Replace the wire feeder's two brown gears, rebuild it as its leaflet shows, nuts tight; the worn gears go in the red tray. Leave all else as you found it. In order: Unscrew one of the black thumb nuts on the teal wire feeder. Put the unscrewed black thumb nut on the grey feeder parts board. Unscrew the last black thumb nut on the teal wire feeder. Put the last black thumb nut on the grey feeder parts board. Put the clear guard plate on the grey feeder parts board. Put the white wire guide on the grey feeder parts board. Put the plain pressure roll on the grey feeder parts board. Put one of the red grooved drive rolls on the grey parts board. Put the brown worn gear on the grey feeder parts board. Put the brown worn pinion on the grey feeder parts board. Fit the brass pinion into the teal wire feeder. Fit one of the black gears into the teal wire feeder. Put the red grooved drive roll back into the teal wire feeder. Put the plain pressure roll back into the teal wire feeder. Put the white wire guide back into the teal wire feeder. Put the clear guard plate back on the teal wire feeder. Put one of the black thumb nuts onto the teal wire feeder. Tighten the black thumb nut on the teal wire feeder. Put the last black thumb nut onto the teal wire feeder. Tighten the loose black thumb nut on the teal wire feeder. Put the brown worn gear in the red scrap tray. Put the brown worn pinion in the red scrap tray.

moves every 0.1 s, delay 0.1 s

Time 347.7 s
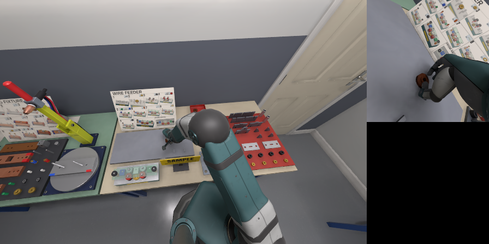C554 R474697353500600500446501584012t518528607i518567608m507543574e515567294 E534555

R500507500501500501500
R500504500
R500501499500500500500
hold
Rt500505500i500495500
hold
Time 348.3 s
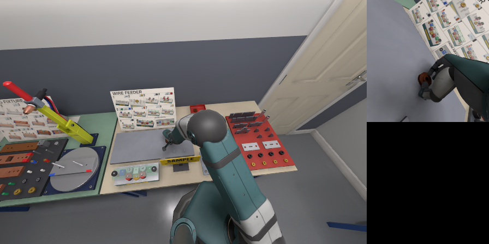C554 R473699353500600500446500584012t518528607i518567608m507543574e515569295 E534555

Ri500495500
Rt500498499i500499499
R500501500t500501498i501496498m500500499
Rm500500497
Rt500503499
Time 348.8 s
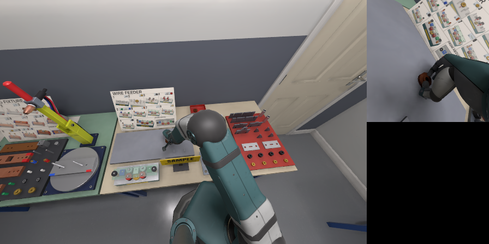C554 R473700353500600500446500584008t518530606i518562607m507543573e515569295 E534555

Rt500503499m500500497
hold
hold
R500499500
R500498500
R500498500
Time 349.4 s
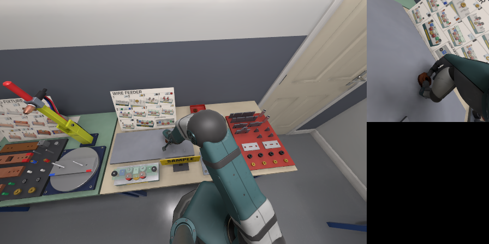C554 R473699353500600500446500584007t518531606i518562608m507543570e515569295 E534555

R501496500t501504498i501495498m500500499
R501492500
R500487500t501506498i501494498m500501498
R500479501
R502470502t500507497i501492497m500501498
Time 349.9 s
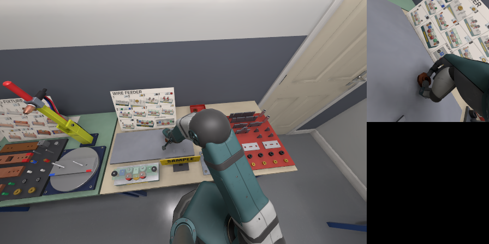C554 R473695353500600500446500584007t518531607i518562608m507544568e516567294 E534555

R506460505500502500500
R510454510500503500500t500509496i501491496m500500498
R516455518500504500500
R522460525500506500500t501510495i502490494m500500498
R527469531499508500500
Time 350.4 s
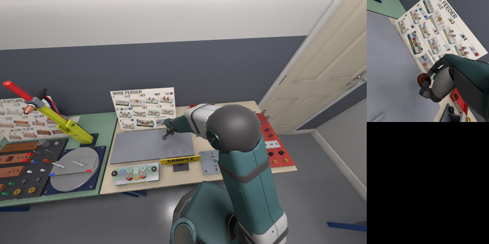C554 R479673359500600501451499587007t517531607i518562609m507544566e524554286 E534555

R531477535499508500500t501511495i502489494m500500498
R534485538500508500500
R536492540500509500500
R537497540500509500500
R537499540501508500500
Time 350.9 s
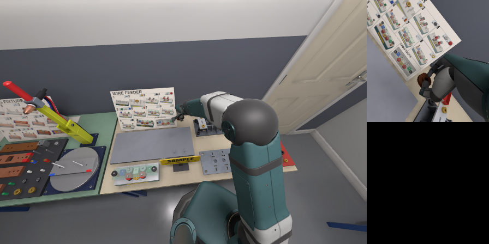C554 R496663379500600500466500594007t517531607i518562608m507544564e532553289 E534555

R537499541501508500500
R537500540500508500500
R537501540500507500500
R537502540501507500500
R537505540501507500500
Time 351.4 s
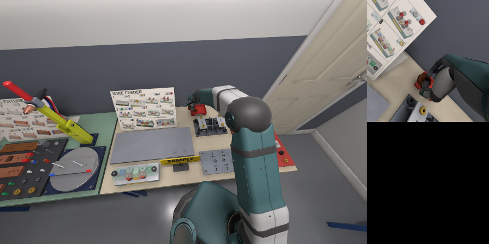C554 R517664403500600499482500598007t517531607i518562608m507544564e540565302 E534555

R536510539501506500500
R533518536501506500500
R530526533501505500500
R525535527501504500500
R520541521501503500500
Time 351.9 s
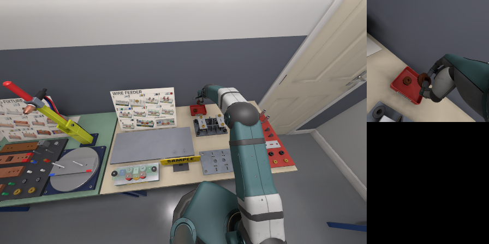C554 R533673421500600499492500600007t517531607i518562608m507544564e545579312 E534555

R512542513501502500500
R507538507
R503527503
R501516501
R500507500
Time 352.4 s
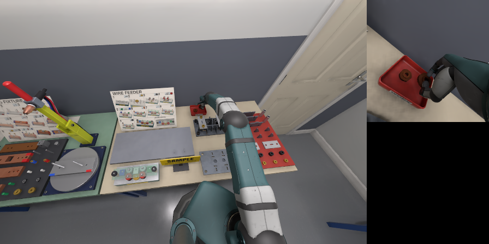C554 R538692426500600500495500600007t517531607i518562608m507544564e548598319 E534555

hold
hold
R499504499
R499508499
R499511500
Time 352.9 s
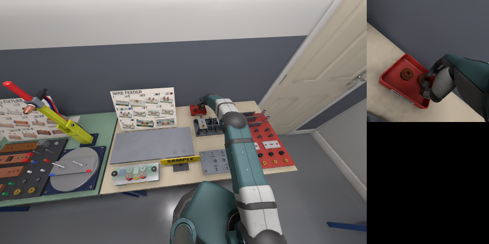C554 R538695426500600500494500600007t517531607i518562608m507544564e548600319 E534555

R500512500
R500511500
R500508500
hold
hold
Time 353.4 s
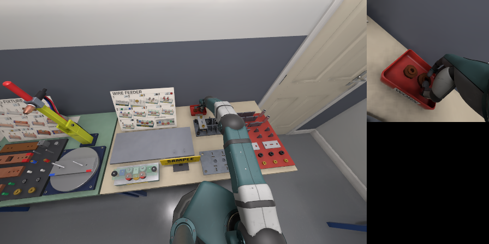C554 R538700426500600500494500600007t517531607i518562608m507544564e547604320 E534555

hold
R500500500t501506497i501494497
Rt500501500i500499500
Rt500498500i500502500
Rt500496501i500504500
Rt500497500m500500502
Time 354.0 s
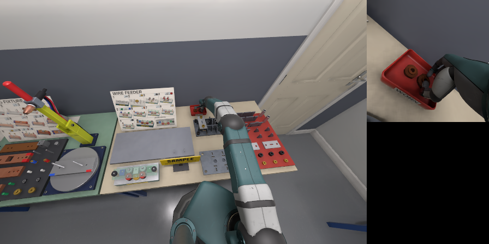C554 R537700426500600500494500600010t518529607i518563608m507544564e547605320 E534555

Rt500499499m500499506
Rm500500506
Ri500500499m499500506
Rm499500505
hold
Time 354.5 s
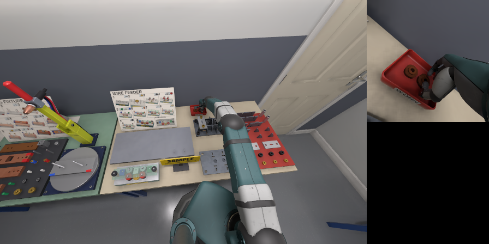C554 R537700426500600500494500600011t518528607i518565608m506544572e547605320 E534555

Rm500500502
hold
hold
R500494500m500500501
R500487500
R501478499
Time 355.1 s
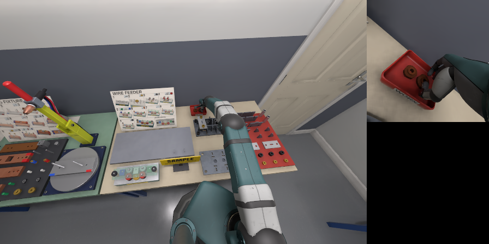C554 R537699426500600500494500600011t518528606i518566608m506544574e547604320 E534555

R501470500
R500467500
R500466499t499494500i499506500
R500467495t497485505i497517507
R501468491t498482513i497525517
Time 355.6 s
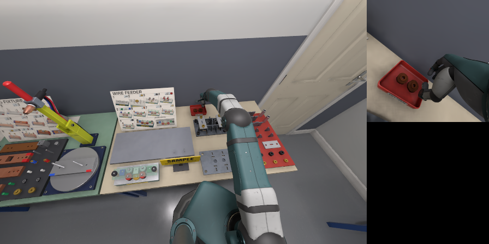C554 R538682426500600501494499600016t517525607i517569608m506544574e548593317 E534555

R502468481t499478516i499522515
R503468472t501486512
R503469470t501491505
R502472472t500497501i500500501
R502480479
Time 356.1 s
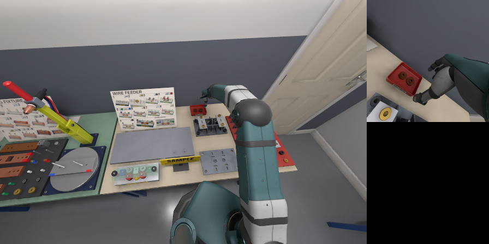C554 R539665414500600501495499600054t516500624i515595625m506544574e548572308 E534555

R501488487t499499500
R501495495
R500499499
hold
hold
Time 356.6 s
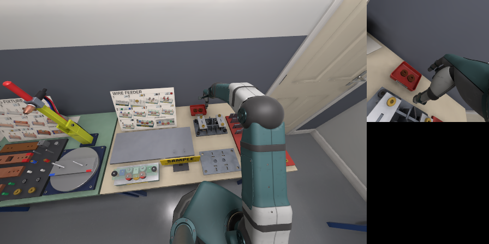C554 R539661408500600500495500600055t515499624i515594626m506544574e549564303 E534555

hold
hold
hold
hold
hold
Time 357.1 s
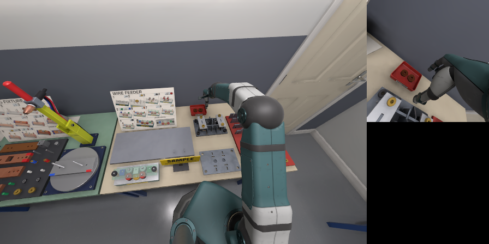C554 R539661408500600500495500600055t515499624i515594626m506544574e549564303 E534555

hold
hold
hold
hold
hold
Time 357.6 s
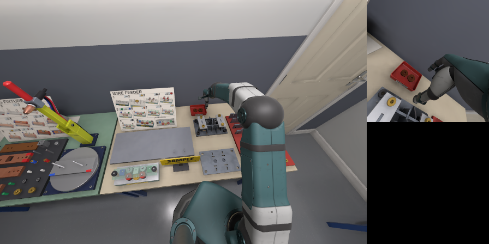C554 R539660408500600500495500600055t515499624i515594626m506544574e549565303 E534555

done
